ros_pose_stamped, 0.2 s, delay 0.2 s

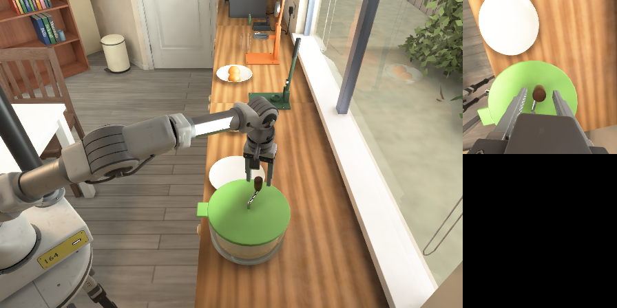R 331 590 1110, -2 8 -100, 90 44 1, 48. Camera 731 73 1786, -53 53 -66, 71 70 0
pose: {position: {x: 0.3306, y: 0.5900, z: 1.1105}, orientation: {x: -0.529, y: -0.848, z: -0.027, w: 0.031}}
gripper: {position: 0.0484}

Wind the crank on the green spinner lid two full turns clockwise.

pose: {position: {x: 0.3297, y: 0.5901, z: 1.1072}, orientation: {x: -0.529, y: -0.848, z: -0.022, w: 0.027}}
gripper: {position: 0.0084}
